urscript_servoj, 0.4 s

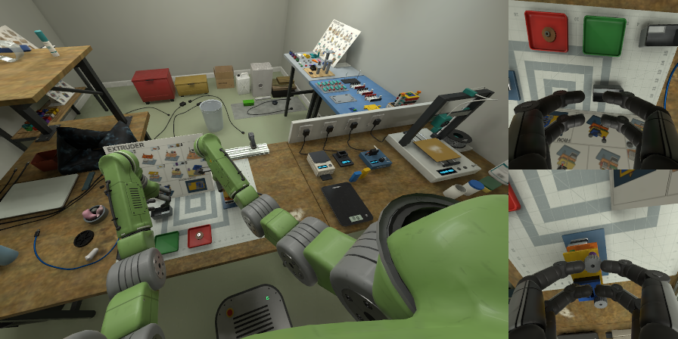R joints -22 35 13 59 112 146 152, 582 -37 110, -4 -17 -99, 98 -21 0, 19, tips 19 -18 131, 18 17 131, -18 9 128, -18 -10 128. L joints 8 2 56 55 120 151 20, 543 252 143, 0 -4 -100, 2 100 -4, 22, tips 18 19 131, 18 -19 131, -18 -19 131, -18 19 131. Torso joints 844. Base. Camera 108 -20 785, 60 -19 -78, -29 -96 0
servoj([-0.3758, 0.6037, 0.2272, 1.0348, 1.9604, 2.5567, 2.6515]) # right
rq_move(216) # right
set_thumb([0.019, -0.018, 0.131]) # right
set_index([0.018, 0.017, 0.131]) # right
set_middle([-0.018, 0.009, 0.128]) # right
set_ring([-0.018, -0.010, 0.128]) # right
servoj([0.1335, 0.0427, 0.9849, 0.9585, 2.0895, 2.6324, 0.3424]) # left
rq_move(210) # left
set_thumb([0.018, 0.019, 0.131]) # left
set_index([0.018, -0.019, 0.131]) # left
set_middle([-0.018, -0.019, 0.131]) # left
set_ring([-0.018, 0.019, 0.131]) # left
set_torso([0.844])
set_base([0.000, 0.000, 0.0000])

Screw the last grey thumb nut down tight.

servoj([-0.3757, 0.6022, 0.2270, 1.0336, 1.9591, 2.5538, 2.6488]) # right
rq_move(200) # right
set_thumb([0.019, -0.023, 0.131]) # right
set_index([0.018, 0.023, 0.131]) # right
set_middle([-0.018, 0.016, 0.129]) # right
set_ring([-0.018, -0.016, 0.129]) # right
set_base([0.000, 0.000, -0.0003])
